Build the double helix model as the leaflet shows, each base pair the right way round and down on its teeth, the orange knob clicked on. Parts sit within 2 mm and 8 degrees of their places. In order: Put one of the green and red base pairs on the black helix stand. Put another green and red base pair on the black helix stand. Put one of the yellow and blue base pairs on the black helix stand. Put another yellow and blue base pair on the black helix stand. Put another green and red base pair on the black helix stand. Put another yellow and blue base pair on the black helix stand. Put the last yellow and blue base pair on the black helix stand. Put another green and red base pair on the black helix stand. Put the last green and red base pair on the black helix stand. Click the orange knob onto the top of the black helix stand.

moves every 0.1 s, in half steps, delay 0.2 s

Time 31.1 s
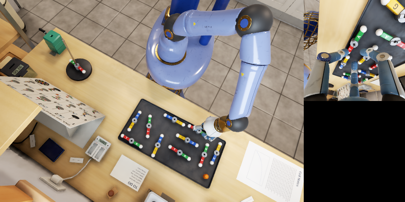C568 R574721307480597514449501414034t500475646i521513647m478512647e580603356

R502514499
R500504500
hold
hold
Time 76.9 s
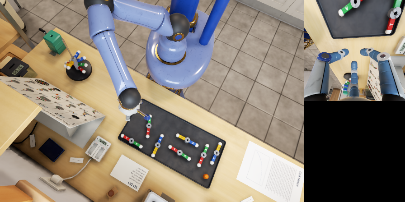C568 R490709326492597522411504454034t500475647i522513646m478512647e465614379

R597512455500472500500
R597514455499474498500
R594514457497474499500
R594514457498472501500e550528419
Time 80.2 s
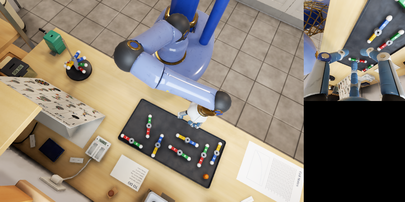C568 R550702319480597512452501413034t500475647i522513646m478512647e488622340

hold
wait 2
R497498499
R492488496497500499500
R486476490496504498500
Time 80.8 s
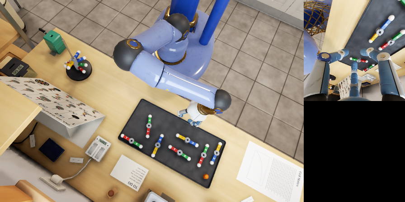C568 R550702320480597513451502413034t500475647i522513646m478512647e488622340

R478464485495506496500
R470454484494506494500e474470541
R462442482490508492500e471460555
R457430482488510493500e469454566
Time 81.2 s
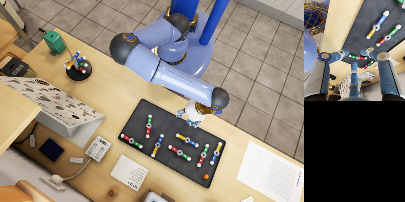C568 R546695317484598510449500414034t500475647i522513646m478512647e484618346

R451420484485510495500e473450575
R446410487483510497500e478444586
R445404496483510497500e487440597
R445400503483508499500e499436604
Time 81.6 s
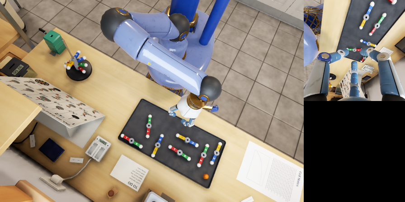C568 R536678313489599500442493419034t500475647i522513646m478512647e478607363

R447398511482508502500e512436609
R452400517484506505500e526434609
R462404522486504507500e544436607
R473410525486502512500e561436601
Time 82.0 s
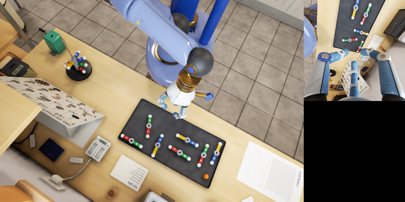C568 R525656315488598487438483423034t500475647i522513646m478512647e480594386

R484422527491502515500e577440588
R495436525497500517500e592446574
R506454520499498517500e601452556
R513470513504498517500e608458537
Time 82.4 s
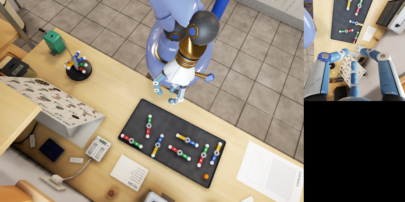C568 R520639320479596480440471426034t500475647i522513646m478512647e495581405

R518488505510496515500e609464512
R519508497516496513500e605472493
R518524491519496511500e595480474
R516538485523494506500e585488458
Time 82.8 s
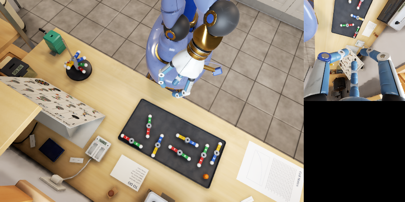C568 R524636322469594485445469422034t500475647i522513646m478512647e517574409

R512550482524494501500e570494447
R507560481524496496500e556498439
R505564482524496494500
R501566483524498489500
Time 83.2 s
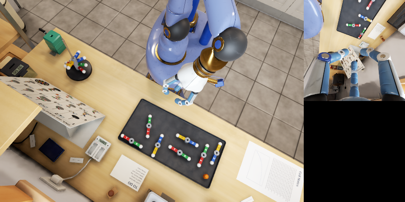C568 R526646319467594500449482416034t500475647i522513646m478512647e533572398

R497566485522498486500e514510434
R495564489519498485500e500512438
R495560492518500483500e492514443
R497552492515500483500e489514450
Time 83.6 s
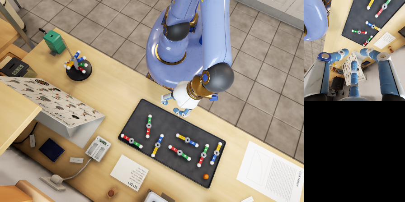C568 R527661316475596516450502414034t500475647i522513646m478512647e537574384

R498544494511500483500e484512458
R497536495509500485500e484510468
R496528498507502488500e485510474
R497522499505502489500
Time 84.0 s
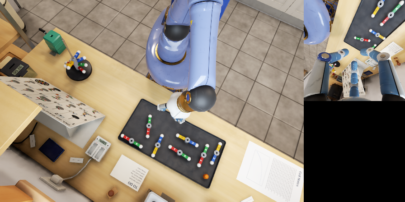C568 R526671315487596525451516415034t500475647i522513646m478512647e534577374

R500514500
R500506500501500497500
hold
hold
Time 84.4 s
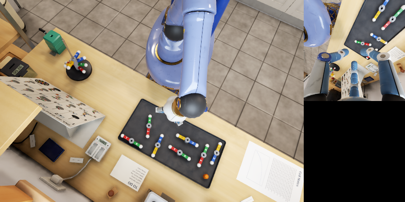C568 R526674315492596528451521415034t500475647i522513646m478512647e532578371

R503500498
R508502495
R518514488
R528528484498500501500
R536544479497498502500
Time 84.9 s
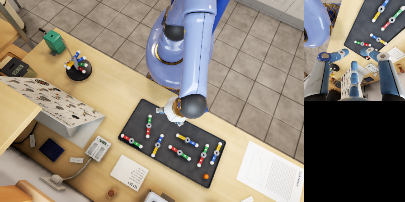C568 R528675314492596528451520415034t500475647i522513646m478512647e532579370

R544554476493498504500
R551562472492498505500
R557568467492498505500
R559570466492498505500
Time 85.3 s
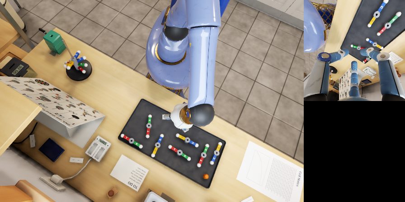C568 R536685309489596525451517414034t500475647i522513646m478512647e536583362

R557570467490498507500
R557572467489498505500
R556578468489498505500
R552580470491498504500
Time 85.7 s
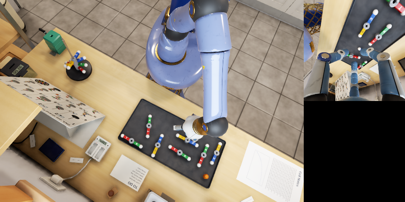C568 R548700301484597520452510413034t500475647i522513646m478512647e543590351

R547576474491498504500
R537566480492500503500
R526554485494500502500
R513540491
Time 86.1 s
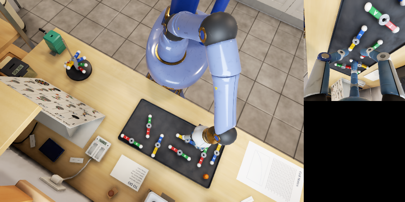C568 R559717295480597514452503412034t500475647i522513646m478512647e551600342

R505526497
R500512500
R498504501
hold
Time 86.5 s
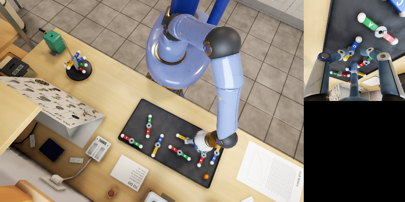C568 R562724294480597513452502412034t500475647i522513646m478512647e554604339

hold
hold
R502510499
R502520496
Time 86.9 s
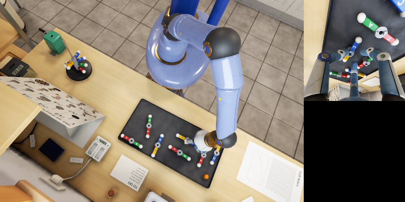C568 R561725294480597512452501412034t500475647i522513646m478512647e554604339

R502530496
R501534497500498500500
R499530498
R499518498t500503500i498499500m502499500
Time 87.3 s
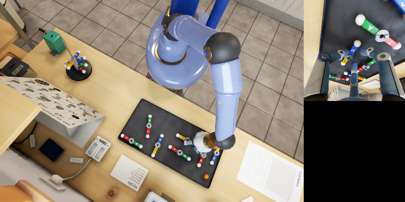C568 R562731293480597513453502412034t500475647i522513646m478512647e555608336

R498510501t500506500i496498500m504498500
Rm504498500
Ri497498501m504498500
R498502501t500501500i497498501
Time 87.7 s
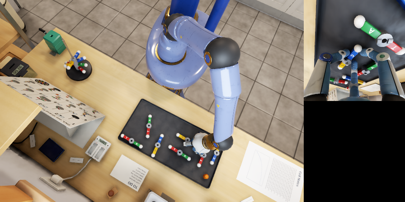C568 R562733293480597512453501412027t500480647i520512646m481511647e555610335

Rt500505498i496497498m505497498
Rt500513494i486492492m514492492
Rt500520490i478487486m522487486
Rt500515493i486490492m513491492
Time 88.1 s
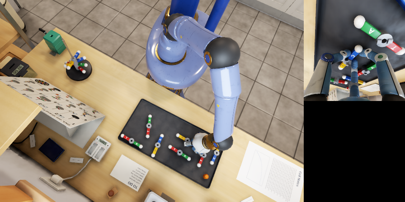C568 R561733293480597512453501412017t500483646i514510645m488508644e555610335

Rt500515492i495492497m506491495
Ri497492498m503490497
Rt500516492
Rm503489496
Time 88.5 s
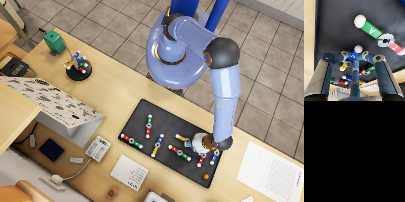C568 R561733293480597512453501412009t500484646i508508642m494508642e555610335

Ri497491496
hold
Ri497490497m502488496
hold
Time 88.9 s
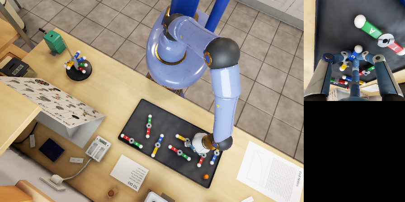C568 R561733293480597512453501412009t500483646i508508642m494508642e555610335

hold
R500490500t500518491i498490497m501487496
R498476501
R494458502
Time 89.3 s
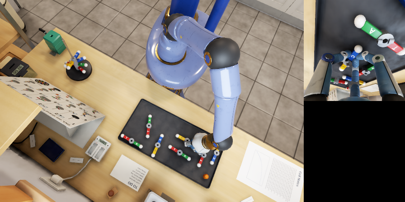C568 R561733293480597512453501412009t500483646i508508643m494507642e555610336

R487444506t500519490i500490497m501487496
R470434517500502500500
R450432530501504502500
R431440541503508501500t500522488i498489496m502485495
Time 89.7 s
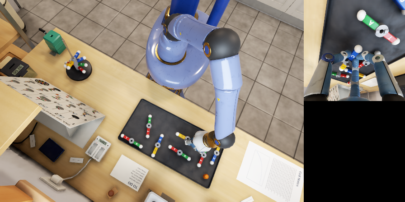C568 R558722294480597512453501412009t500483646i508507643m494507642e552601341

R418452547502510499500t500524486i495488494m504484493
R406462547502512499500t500524485i493486493m506482491
R401466546503516501500t500523487i494486494
R403466545503516501500
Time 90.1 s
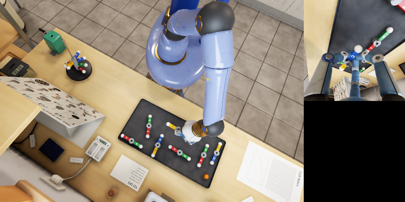C568 R542711304482597513447502415009t500483646i508507642m494507642e543590351

R404462546502516499500i495487494m505482492
R404462546502516499500
R405462545503516501500
R406464547503516501500i497487495m504481492
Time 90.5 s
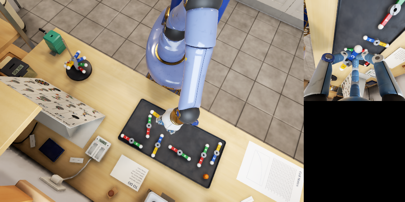C568 R521703314485598516437503422009t500483646i507507642m494507642e534583361

R409464548503516501500
R408464549503516501500
R409466548502516499500
R409466550502516499500t500523486i498486495
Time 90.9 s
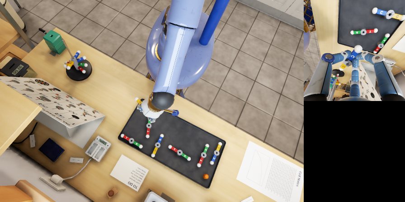C568 R501695324487597518429504430009t500483646i507507642m493507642e528579370

R410464552503516501500
R409466555503516501500
R410468556500516500500
R413466557500514500500t500524486i499486495m503482493
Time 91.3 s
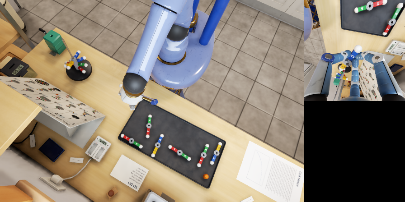C568 R482688336491597520421505439009t500483646i508507642m494507642e523577377

R417464559503514501500
R417466559503516501500
R416464558502516499500
R416464558502516499500
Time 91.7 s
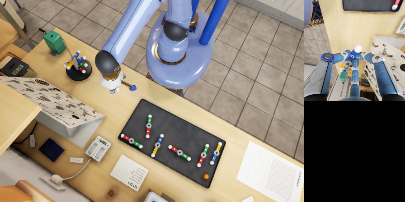C568 R464681348494597521415506448009t500483646i508506642m494507642e519576382

R416464558503516501500t500523487i500487497m502484495
R415464560501516502500t500524485i498486495m504483493
R415466563500516500500m503483493
R416464565500516500500t500525485
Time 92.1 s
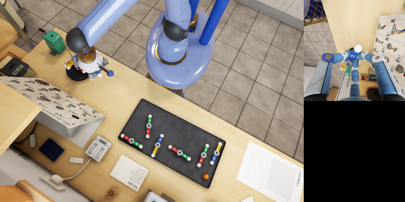C568 R446673361498597522409507459009t500483646i508506643m494507643e514577382

R414464566502514499500
R415464568503514501500
R414464566501512502500
R416468562500510500500i499486495
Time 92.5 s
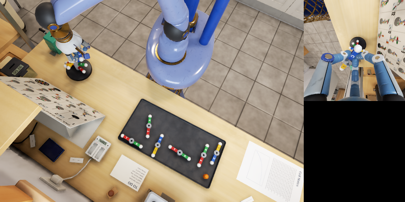C568 R428665375501597523405508469009t500483646i508506643m494507643e503581381

R424474555500506500500
R436484544501504502500
R450490533
R469500518
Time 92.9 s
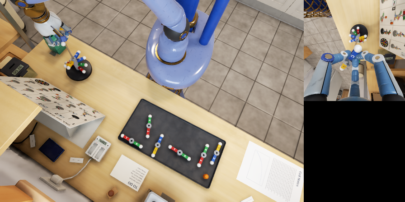C568 R412660387503597522404509475009t500483646i508506642m494507643e491587381

R484508508t500523487i500488497m501484495
Rt500522488i501489498m500485496
R500502500t500519490i503491499m498488497
hold
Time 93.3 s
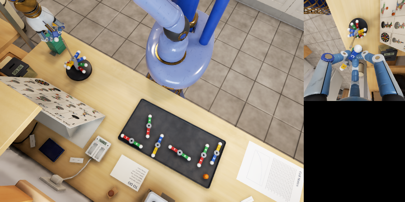C568 R407660390503597523404508475009t500483646i509507643m494507643e487590381

R500500500
Rt500520489i502490498
hold
hold
R506506498498500501500
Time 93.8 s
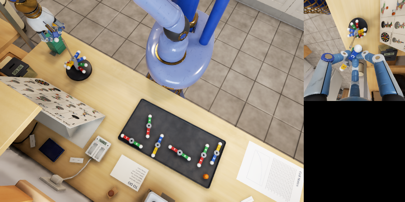C568 R407660390502597523404508475009t500483646i509507643m494507643e487589381

R511514495
R516520495497500499500
R514524493496502501500
R511524495
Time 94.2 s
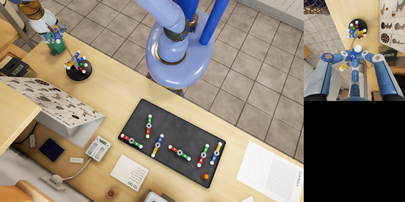C568 R409663389502598521404508475009t500483646i509507643m494507643e489588381

R505522497
R502520499
R501518497
R502514496
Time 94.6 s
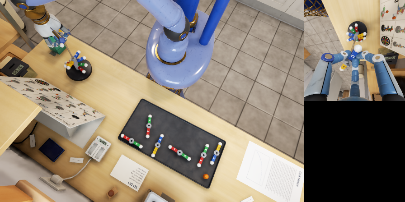C568 R411668388502598520403507476009t500483646i509507643m494507643e489588381

R502514496
R501512497t500515493i492494494m508492494
R499508498t500516492i490493493m509492493
R500506500t500518491i489491491m511490491
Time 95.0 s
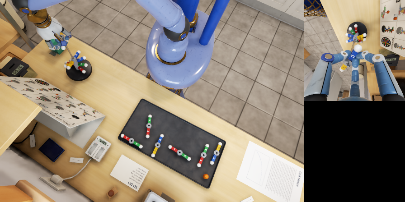C568 R411671388502598520403507475009t500483646i508507643m494507642e489589380

R500506500t500516492i492491493m508490493
R498508501t500515493i494492495m506491495
R498510501i493491494m507491494
R498508501t500518491i490490492m509489492
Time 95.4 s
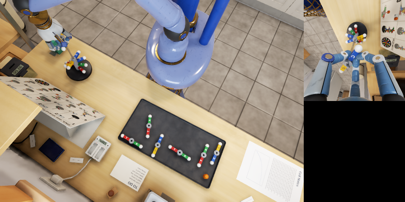C568 R411673388502598520403507476009t500483646i507508642m495508642e488589380

Rt500515493i494492495m506491495
hold
R500500500m505491495
hold
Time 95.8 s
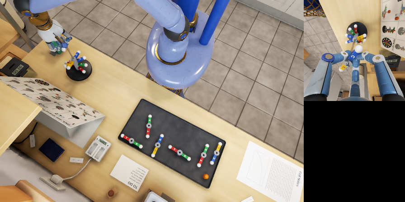C568 R411674388502598520403507476009t500483646i507508642m495508642e488589380

hold
R500510500
R500522500
R500540500
R500558500
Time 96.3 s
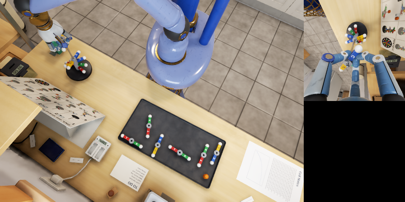C568 R411675388502598520403507476009t500483646i507508642m495508642e487590380

R500576500i495491495
R499586498t500516492i494490495m506490495
R499586498t500518490i491489493m509489493
R499576498t500521489i489488491m511488491
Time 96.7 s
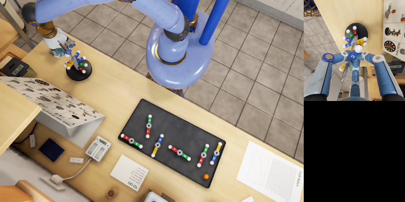C568 R411689388502598520403507476009t500483646i507508642m495508642e483594377

R499558498t500521488i488487490m512487489
R499540498
R500526500m512487490
R500516500
